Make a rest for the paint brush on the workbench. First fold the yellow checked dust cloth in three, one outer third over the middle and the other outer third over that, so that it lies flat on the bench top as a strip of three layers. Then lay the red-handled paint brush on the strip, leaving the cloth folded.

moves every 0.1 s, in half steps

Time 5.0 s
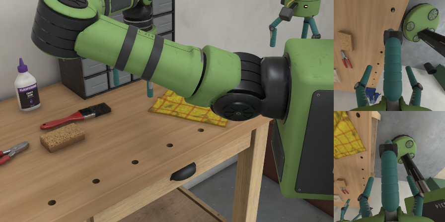C530 R579600506500600500600500491102e640554473 L481612475500600500600500492102e458551410

L500500500500500500488
R514500493 L499518504500502500500
R537500479 L500548508500504500472
R564500467 L503586515500508502500
R587500455 L508614520501510504475
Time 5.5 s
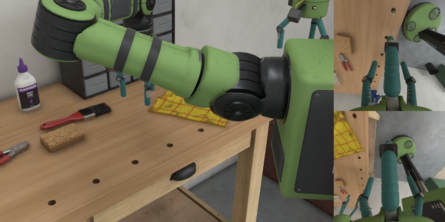C530 R585600502500600501600501491102e646554473 L481620477500600500599500489070e457553411

R599500449 L520628531501514504500
R601500446 L536628542501514504489
R588500451 L550610552502514502500
R568500461 L560584556502512502500e498702577
R549500472 L566562557503510503496e519694576
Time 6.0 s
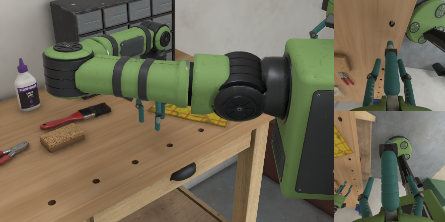C530 R601600494499600501600501491102e665555467 L488641484498600500598502481051e454578424

R533500480 L579544564503510503500e544672591
L597534572501512504497e565644610
L614528581501514504500e576606622
L621524587501514504496e583566628
L622522589503514505500e582528624
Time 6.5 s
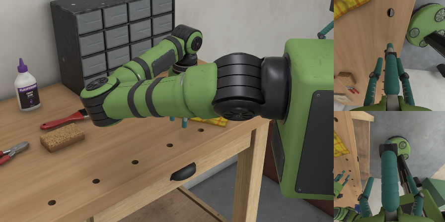C530 R605600491500600500600500491102e669555465 L509649500496600501596504472040e465606445

R500500500 L621522587503514505497e588514617
L621522585503514505500e591504609
L621522585502514502497e599502603
L617522584502514502500e603502591
L613522583502512502500
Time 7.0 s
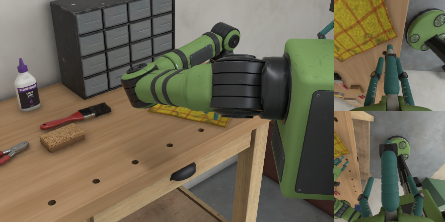C530 R605600491500600500600500491102e669555465 L533653517493600502593507463034e484608467

L599520572502510502500
L582518558502508500500
L555512538502506500500
L530508521
hold
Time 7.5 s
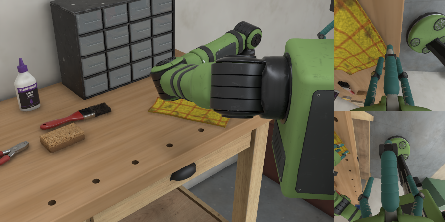C530 R605600491500600500600500491102e669555465 L546656526492600503591509459034e500608476

hold
R500500500
hold
L500504500
L501524506
L499542512
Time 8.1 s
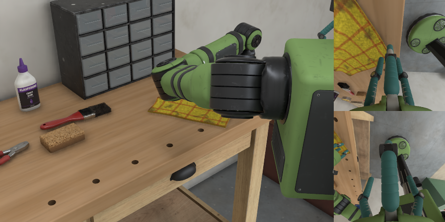C530 R605600491500600500600500491102e669555465 L546658527492600503591509459034e501608476

L501554513
L500552510
L501536504
L500520502502500500495
hold
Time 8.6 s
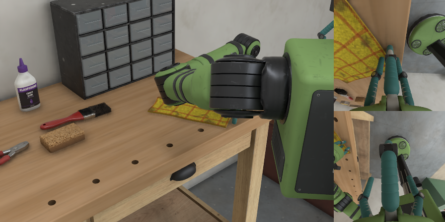C530 R605600491500600500600500491102e669555465 L547665528492600504591509459029e503611476

L496504501500500500491
L493504503
L493504505498500498494
L491504504497500493500
L491502504495500487494
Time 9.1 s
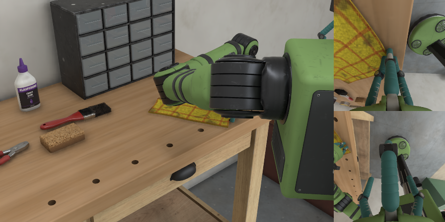C530 R605600491500600500600500491102e669555465 L545665529493600503591507459013e502611475

L489502504489500475500
L489500504485500466497
L489500504484500462500
L493500503485500464500
L493502503486500468500
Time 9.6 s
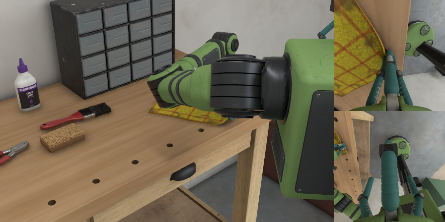C530 R605600491500600500600500491102e669555465 L544665529512599495590486459006e499612474

L493502503486500468500
L493502503483500464500
L493502503482500459500
L496502501483500464490
L498502500487500473500
